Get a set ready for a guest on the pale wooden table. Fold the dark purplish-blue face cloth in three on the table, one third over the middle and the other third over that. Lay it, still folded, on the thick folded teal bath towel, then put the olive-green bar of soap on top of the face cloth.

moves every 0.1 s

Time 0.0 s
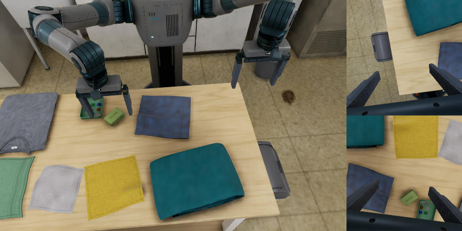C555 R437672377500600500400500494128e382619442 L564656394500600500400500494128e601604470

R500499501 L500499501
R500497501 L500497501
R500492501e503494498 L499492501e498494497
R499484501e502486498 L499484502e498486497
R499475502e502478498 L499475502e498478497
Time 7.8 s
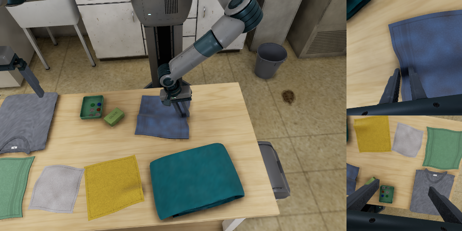C555 R372640374500600500400500494128e356593455 L506725411530595497405530509022e554610434

L496498501499500483490e459517493
L496500502499500489500e475518495
L497502502499500495493
L497503501500500502493
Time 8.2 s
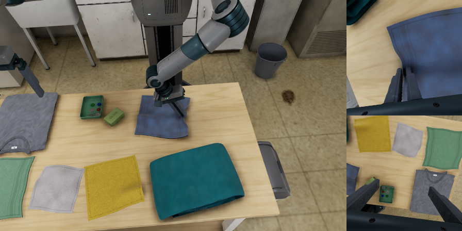C555 R372640374500600500400500494128e356593455 L505724411542590496410543508010e544613432

L498504501500500506495
L497503501500500508495
L496500502
L491492502500500498500
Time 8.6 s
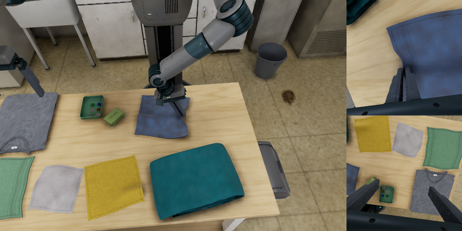C555 R372640374500600500400500494128e356593455 L504723411537593496408537508007e547613433

L487483502500500489500
L481477503499500482500
L477474503498500480500e438504502
L471477504498500481500e440515503
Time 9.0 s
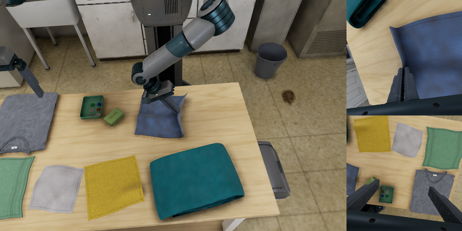C555 R371640374500600500400500494128e356593455 L497716412554584495417555508004e532611433

L467484504499500484500
L464493504
L462501503500500495500
L462508503
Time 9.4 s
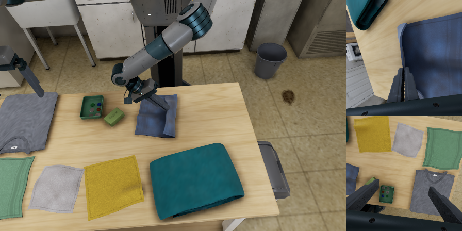C555 R372640374500600500400500494128e356593455 L484714413564577495424564507004e514617436

L464514503e468534506
L470517503499501500500e475536505
L478519503e479531506
L490516502e485519504
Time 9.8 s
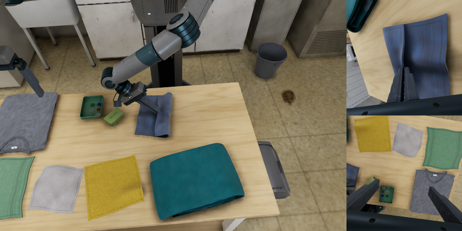C555 R372640374500600500400500494128e356593455 L474720414564576494424564507004e505627438

L499512502e493511502
L504505500e500506500
L504502501
hold
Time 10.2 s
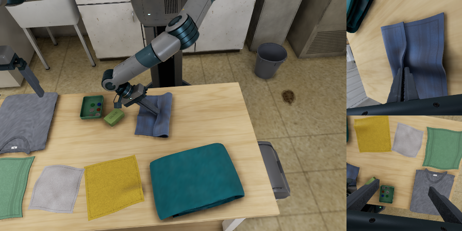C555 R372639374500600500400500494128e356593455 L474722414564577494424564507004e504630438

hold
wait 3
L502500501
hold
hold
